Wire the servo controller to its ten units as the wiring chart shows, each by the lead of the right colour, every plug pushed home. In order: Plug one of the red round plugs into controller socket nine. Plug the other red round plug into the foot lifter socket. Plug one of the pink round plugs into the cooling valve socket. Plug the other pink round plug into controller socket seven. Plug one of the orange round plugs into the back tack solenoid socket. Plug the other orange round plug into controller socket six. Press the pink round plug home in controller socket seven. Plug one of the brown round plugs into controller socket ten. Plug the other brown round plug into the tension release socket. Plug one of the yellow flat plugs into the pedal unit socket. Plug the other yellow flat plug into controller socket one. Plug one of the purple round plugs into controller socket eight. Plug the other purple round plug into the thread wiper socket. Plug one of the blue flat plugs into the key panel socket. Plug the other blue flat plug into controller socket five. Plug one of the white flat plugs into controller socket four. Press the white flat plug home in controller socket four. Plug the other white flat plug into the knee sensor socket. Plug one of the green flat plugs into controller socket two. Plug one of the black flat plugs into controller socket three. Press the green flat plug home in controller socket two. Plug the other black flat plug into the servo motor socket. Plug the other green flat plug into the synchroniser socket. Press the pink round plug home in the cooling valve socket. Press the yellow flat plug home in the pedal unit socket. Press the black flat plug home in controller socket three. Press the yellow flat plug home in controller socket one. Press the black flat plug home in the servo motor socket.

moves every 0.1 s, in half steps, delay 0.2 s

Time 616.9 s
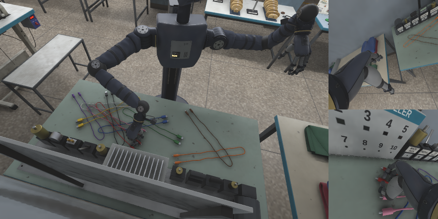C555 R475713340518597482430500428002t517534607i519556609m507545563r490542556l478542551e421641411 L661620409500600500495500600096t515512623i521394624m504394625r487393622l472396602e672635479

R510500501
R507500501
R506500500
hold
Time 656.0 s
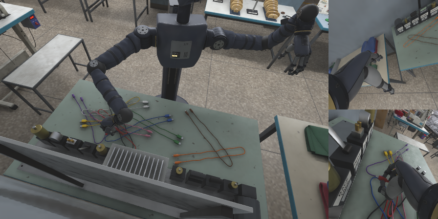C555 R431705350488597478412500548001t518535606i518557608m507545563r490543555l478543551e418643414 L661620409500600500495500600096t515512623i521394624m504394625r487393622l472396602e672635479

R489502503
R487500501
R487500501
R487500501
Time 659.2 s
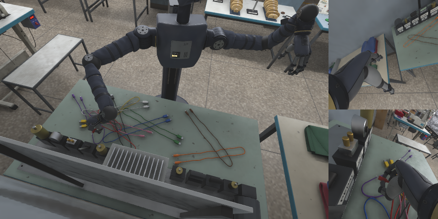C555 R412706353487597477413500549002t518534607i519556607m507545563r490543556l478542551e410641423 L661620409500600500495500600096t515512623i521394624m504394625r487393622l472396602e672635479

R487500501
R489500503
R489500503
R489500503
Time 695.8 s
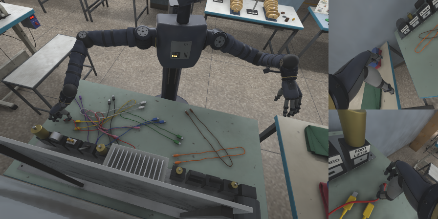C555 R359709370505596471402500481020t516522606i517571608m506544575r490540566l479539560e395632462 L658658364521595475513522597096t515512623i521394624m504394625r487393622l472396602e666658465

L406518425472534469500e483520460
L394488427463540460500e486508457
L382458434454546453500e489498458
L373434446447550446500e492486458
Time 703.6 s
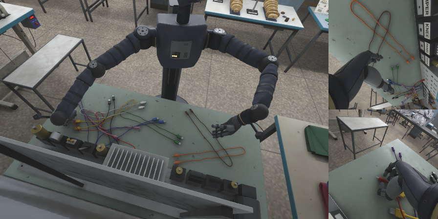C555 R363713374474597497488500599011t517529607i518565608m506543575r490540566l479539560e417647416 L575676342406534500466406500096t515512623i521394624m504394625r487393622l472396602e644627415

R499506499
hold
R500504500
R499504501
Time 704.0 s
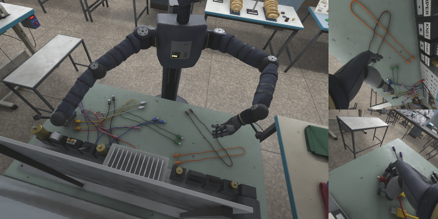C555 R363714374475597497488500599011t517529607i518565608m506543575r490540566l479539560e418648415 L575676342406534500466406500096t515512623i521394624m504394625r487393622l472396602e644627415

R500506500
R500504500
R500504500
R501506501
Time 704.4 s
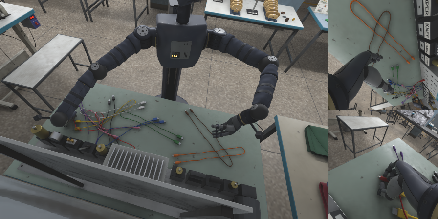C555 R363715374474597497488500599011t517529606i518565608m506543575r490540566l479539560e419648415 L575676342406534500466406500096t515512623i521394624m504394625r487393622l472396602e644627415

R500500500
hold
hold
hold
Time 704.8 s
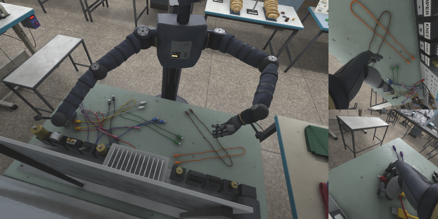C555 R363715374474597497488500599011t518529607i518565608m506543575r490540566l479539560e419648415 L575676342406534500466406500096t515512623i521394624m504394625r487393622l472396602e644627415

hold
hold
Rt500504500i500496500
Rt500505500i500495500
Ri500495500
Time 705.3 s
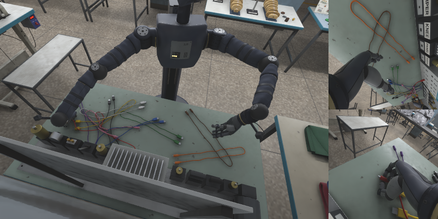C555 R363715374474597497488500599011t517529607i518565608m506543575r490540566l479539560e419648415 L575676342406534500466406500096t515512623i521394624m504394625r487393622l472396602e644627415

Ri501495500
R499502501i501495500
Rt500502500i501494500
R500502500t501504497i501494496m500500498r500500498l500500499
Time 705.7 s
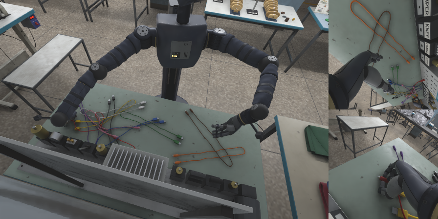C555 R363715373474597497488500599003t518533607i518559608m506543575r490540566l479539560e419648415 L575676342406534500466406500096t515512623i521394624m504394625r487393622l472396602e644627415

Rt502512493i502489492m500500497r500500497l501500497
R500502500t502518489i503484488m500500497
Rt502515492i503487492m500500497r500500497l501501497
Rt501512495i502489495m500500497r500500497
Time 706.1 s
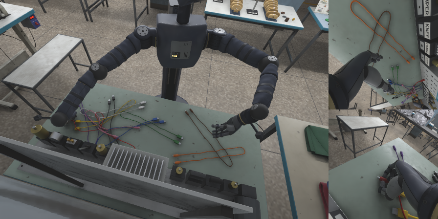C555 R362716373474597497488500599000t518534605i519556607m506543572r490540564l479539558e419648415 L574676342406534500466406500096t515512623i521394624m504394625r487393622l472396602e644627415

R500500500t501507497i501493497m500500497r500500497l500500498
R500502500t501507497m500500497r500500497l500500498
Ri501492496m500500497l500500498
Rt501509496i502491495m500500497r500501497l500501498
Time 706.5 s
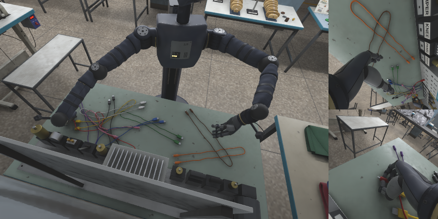C555 R362715374474597497488500599000t518535605i519557607m506543568r490540561l479540555e419648415 L575676342406534500466406500096t515512623i521394624m504394625r487393622l472396602e644627415

Rt501511495i502489494m500500497l500501498
Rt502512494i503488493r500501498l500501498
Rt502514493i503486492m500501498r500501498
Rt502516491i503485491l500501499
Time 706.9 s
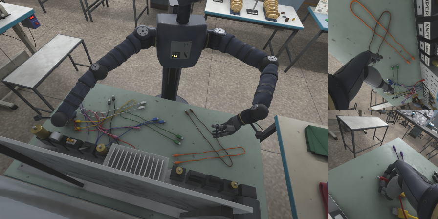C555 R362715374474597497488500599000t518535605i518557607m506543564r490541557l478541552e419648415 L575676342406534500466406500096t515512623i521394624m504394625r487393622l472396602e644627415

Rt503518490i504483489m500501499r500501499
R500498500r500502499
R499492499500498500500
R499482499t502516492i503485491
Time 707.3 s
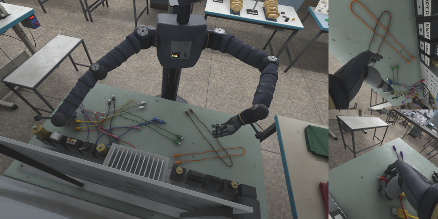C555 R363715374474597497488500599000t518535605i519556607m506545563r490542556l478542551e419648415 L575676342406534500466406500096t515512623i521394624m504394625r487393622l472396602e644627415

R499476499500496500500t501511495i502489494m500501499l500500499
R499476496500488500500t501507497i501492496
R499480493500478500500
R499486490500474500500
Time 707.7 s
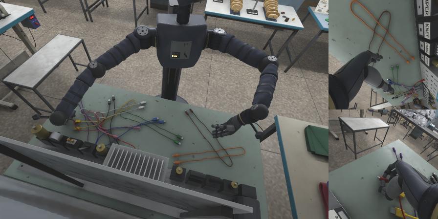C555 R362711373475597496483500599001t517535606i518557608m506546562r490543556l478542550e416646418 L575676342406534500466406500096t515512623i521394624m504394625r487393622l472396602e644627415

R499492490500472500500
R499496490500472500500
R499498490500472500500
R500498489500472500500
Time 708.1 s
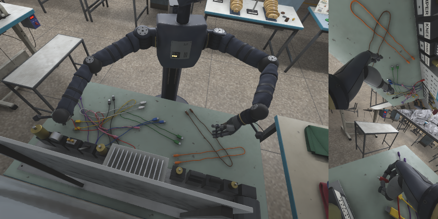C555 R362709371476597491464500593002t518534606i518556608m506546562r490543556l478542550e410643423 L575676342406534500466406500096t515512623i521394624m504394625r487393622l472396602e644627415

R499498490500472500500
R499498490500472500500
R496498490499470501500
R497498489499470501500
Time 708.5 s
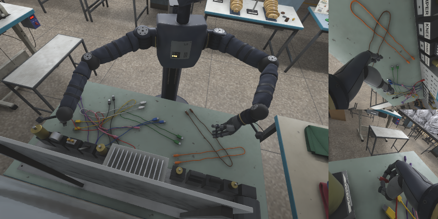C555 R362709368478597486445500584002t518534606i518556608m506546562r490543556l478542550e407642428 L575676342406534500466406500096t515512623i521394624m504394625r487393622l472396602e644627415

R497498489500472500500
R499498490500472500500
R496498490500472500500
R496498490500472500500
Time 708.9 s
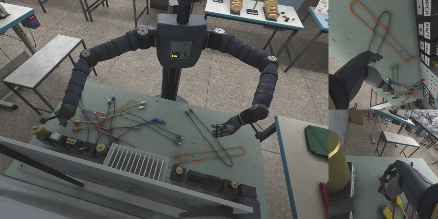C555 R361709365481597482428500570002t518534606i518556608m506546562r490543556l478542550e405640432 L575676342406534500466406500096t515512623i521394624m504394625r487393622l472396602e644627415

R497498489499472499500
R499498487499472499500
R499500487500472500500
R499500487499472501500
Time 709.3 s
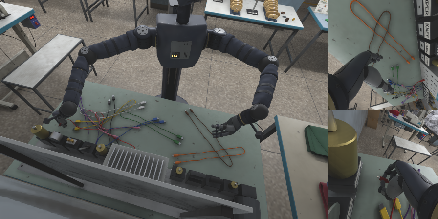C555 R361708363486597478416500554002t518534606i518556608m506546562r490543556l478542550e402639436 L574676342406534500466406500096t515512623i521394624m504394625r487393622l472396602e644627415

R494498486499472501500
R494498480500474500500
R492498477500476500500
R493498476
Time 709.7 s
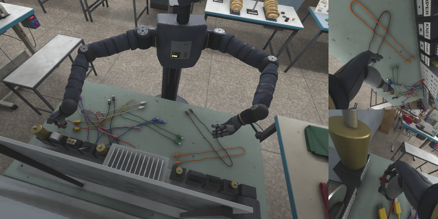C555 R360708359491597476406500535002t518534606i518556608m506546562r490543556l478542550e401639439 L574676342406534500466406500096t515512623i521394624m504394625r487393622l472396602e644627415

R496500479500494500500
R497500483
R497498489
R499498493
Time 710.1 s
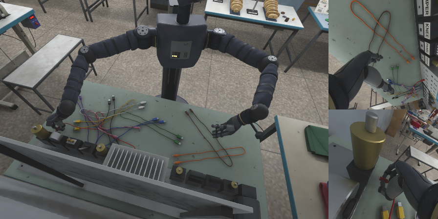C555 R359708355493597475404500528002t518534606i518556608m506546562r490543556l478542550e403639436 L575676342406534500466406500096t515512623i521394624m504394625r487393622l472396602e645627415

hold
hold
hold
hold
hold
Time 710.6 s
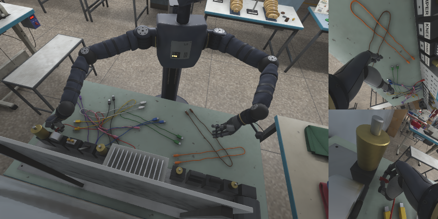C555 R359708354492597475404500529002t518534606i518556608m506546562r490543556l478542550e403639435 L575676342406534500466406500096t515512623i521394624m504394625r487393622l472396602e644627415

hold
hold
hold
hold
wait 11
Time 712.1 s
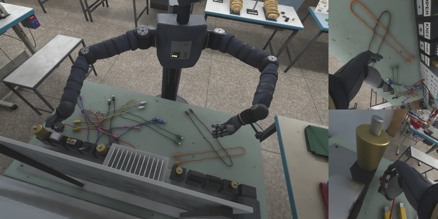C555 R359708354492597475404500529002t518534606i518556608m506546562r490543556l478542550e403639435 L575676342406534500466406500096t515512623i521394624m504394625r487393622l472396602e644627415

hold
hold
hold
hold
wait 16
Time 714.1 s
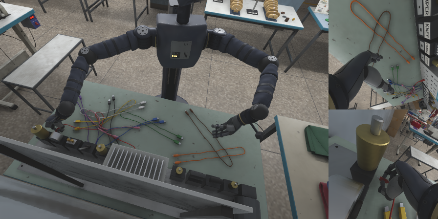C555 R359708354492597475404500529002t518534606i518556608m506546562r490543556l478542550e403639435 L575676342406534500466406500096t515512623i521394624m504394625r487393622l472396602e644627415

hold
hold
hold
hold
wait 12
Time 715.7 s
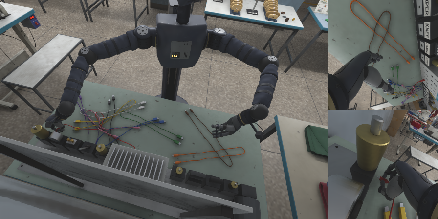C555 R359708354492597475404500529002t518534606i518556608m506546562r490543556l478542550e403639435 L575676342406534500466406500096t515512623i521394624m504394625r487393622l472396602e644627415

hold
hold
hold
hold
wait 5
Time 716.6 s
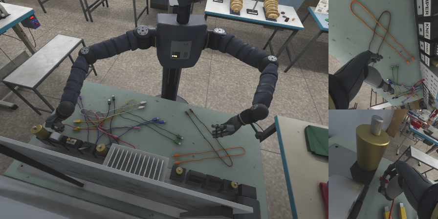C555 R359708354492597475404500529002t518534606i519556608m506546562r490543556l478542550e403639435 L575676342406534500466406500096t515512623i521394624m504394625r487393622l472396602e644627415

hold
hold
hold
hold
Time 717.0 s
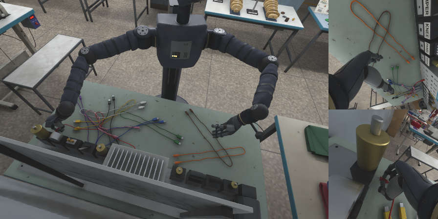C555 R359708354492597475404500529002t518534606i519556608m506546562r490543556l478542550e403639435 L575676342406534500466406500096t515512623i521394624m504394625r487393622l472396602e644627415

hold
hold
hold
hold
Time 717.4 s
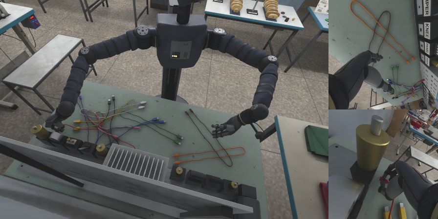C555 R359708354492597475404500529002t518534606i519556608m506546562r490543556l478542550e403639435 L575676342406534500466406500096t515512623i521394624m504394625r487393622l472396602e644627415

hold
hold
hold
hold
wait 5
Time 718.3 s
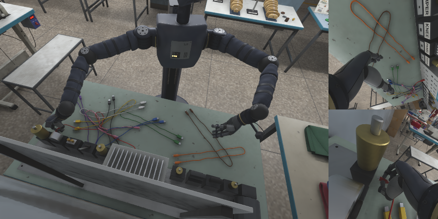C555 R359708354492597475404500529001t518535606i519556608m506546562r490543556l478542550e403639435 L575676342406534500466406500096t515512623i521394624m504394625r487393622l472396602e644627415

hold
hold
R500498497500498500500
R500496497500496500500
R499496496500496500500
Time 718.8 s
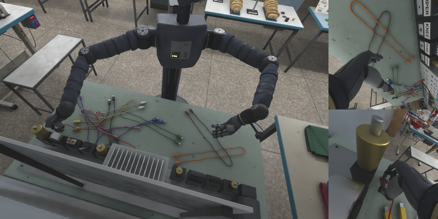C555 R359708354493597475404500528001t518535606i519556608m506546562r490543556l478542550e403639435 L575676342406534500466406500096t515512623i521394624m504394625r487393622l472396602e644627415

R497496497500496500500
R499496496501496499500
R500496497503496500500
R501496496
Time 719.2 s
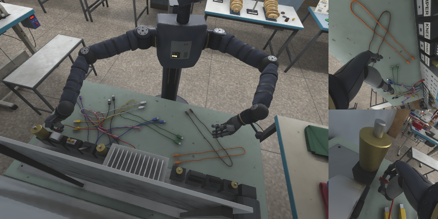C555 R359707353494597475403500525002t518534606i519556608m506546562r490543556l478542550e403639435 L575676342406534500466406500096t515512623i521394624m504394625r487393622l472396602e644627415

R500498497500496500500
R499498499
hold
hold
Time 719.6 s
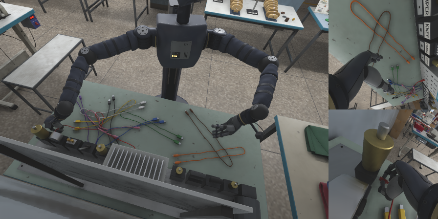C555 R359707352494597476403500523002t518534606i518556608m506546562r490543556l478542550e403639435 L575676342406534500466406500096t515512623i521394624m504394625r487393622l472396602e644627415

hold
hold
hold
hold
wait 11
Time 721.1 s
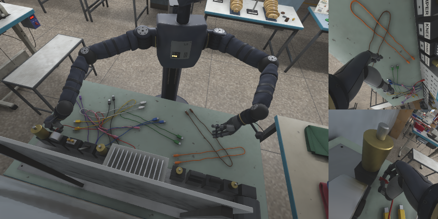C555 R359707352494597476403500523002t518534606i518556608m506546562r490543556l478542550e403639435 L575676342406534500466406500096t515512623i521394624m504394625r487393622l472396602e644627415

hold
hold
hold
Rt499508496i502492495m500499501l500500501
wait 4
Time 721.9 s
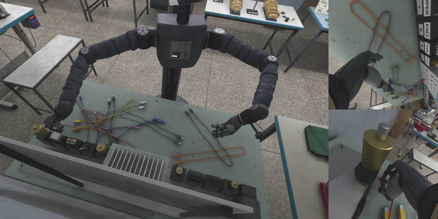C555 R359707352494597476403500523001t518535606i519556608m506545563r490543556l478542551e403639435 L575676342406534500466406500096t515512623i521394624m504394625r487393622l472396602e644627415

hold
R499498499501498499500
R497498497501496499500
R497500497503494500500
R497500497
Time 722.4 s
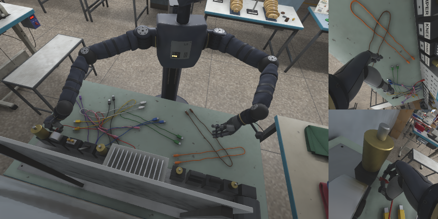C555 R359707352495597476402500521001t518535606i519556608m506545563r490543556l478542551e403639434 L575676342406534500466406500096t515512623i521394624m504394625r487393622l472396602e644627415

R500500497500496500500
R500498497
R499498499
R499498496
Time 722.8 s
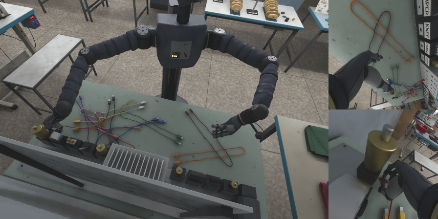C555 R358707351496597477402500519001t518535606i519556608m506545563r490543556l478542551e403639434 L575676342406534500466406500096t515512623i521394624m504394625r487393622l472396602e644627415

hold
R499500496
R499500496
Rt501509496i501490494l501500500
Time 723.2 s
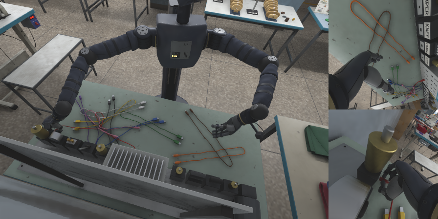C555 R358707351496597477402500519001t517535606i519556608m506545563r490543556l478542551e404639434 L574676342406534500466406500096t515512623i521394624m504394625r487393622l472396602e644627415

R501498496t502511495i502488493
R500498494t502512494i502487492
Rt502511495i503488493
R503500500t502513493i503486490
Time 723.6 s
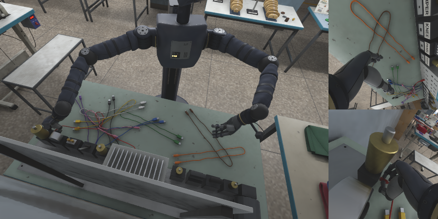C555 R358706350496597477402500519001t517535606i519557608m506545563r490543556l478542551e404639433 L574676342406534500466406500096t515512623i521394624m504394625r487393622l472396602e644627415

hold
hold
Ri503486491
hold
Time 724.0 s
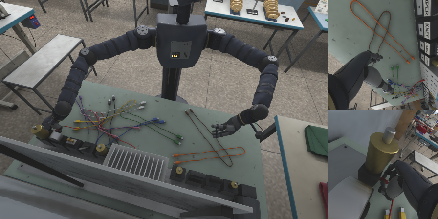C555 R358706350496597477402500519001t517535606i518557608m506545563r490543556l478542551e404639433 L574676342406534500466406500096t515512623i521394624m504394625r487393622l472396602e645627415

hold
R500500497t502516491i503484489
R500500492t502518490i504482487
R499500484
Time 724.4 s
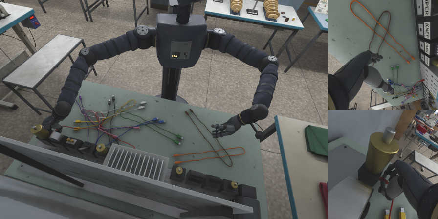C555 R358707350496597477402500519001t517535606i519557608m506545563r490543556l478542551e404639433 L574676342406534500466406500096t515512623i521394624m504394625r487393622l472396602e644627415

R497500483
R497500486
R499500487
R499500487
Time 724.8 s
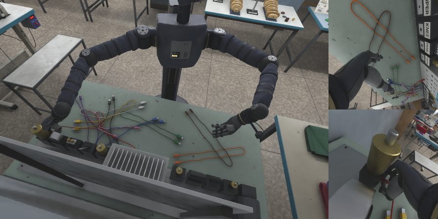C555 R357706349496597477402500519000t516535606i518556608m506545563r490543556l478542551e405640431 L575676342406534500466406500096t515512623i521394624m504394625r487393622l472396602e644627415

hold
R500500489
R500500489
R499500487
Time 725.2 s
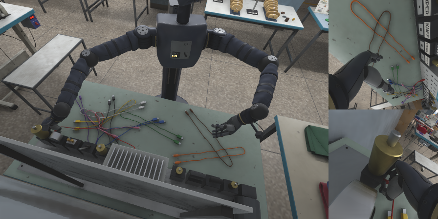C555 R357707348496597477402500519000t516535606i518556608m506545563r490543556l478542551e406640430 L575676342406534500466406500096t515512623i521394624m504394625r487393622l472396602e644627415

hold
R499500487
Rt505517490
R499500487
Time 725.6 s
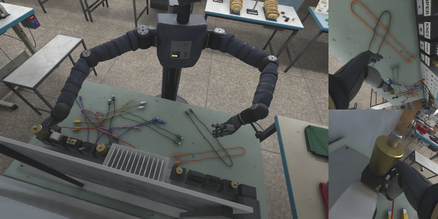C555 R357707348495597477402500519000t515535606i518556608m506545563r490543556l478542551e406640429 L575676342406534500466406500096t515512623i521394624m504394625r487393622l472396602e644627415

R499500484
hold
R499500487
hold
R499500484
